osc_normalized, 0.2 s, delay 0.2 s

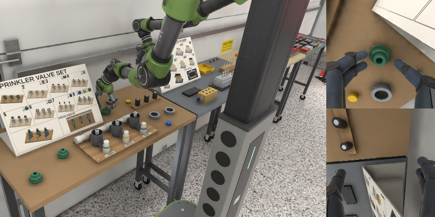R 643 -224 171, 0 0 -100, 100 0 0, 126, tips 0 -75 146, 12 74 147, -12 74 147. L 578 128 44, -3 -2 -100, 87 50 -4, 48, tips 0 33 145, 12 -32 146, -12 -32 147. Camera -433 893 792, 55 -67 -50, -73 -67 11

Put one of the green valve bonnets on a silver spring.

[0.000, 0.000, 0.000, 0.000, 0.000, 0.000, -1.00, 0.000, 0.000, 0.000, 0.000, 0.000, 0.000, 0.000, 0.000, 0.000, 0.001, -0.001, -0.026, 0.000, 0.000, 0.000, 0.25, 0.000, 0.000, 0.000, 0.000, 0.000, 0.000, 0.000, 0.000, 0.000]
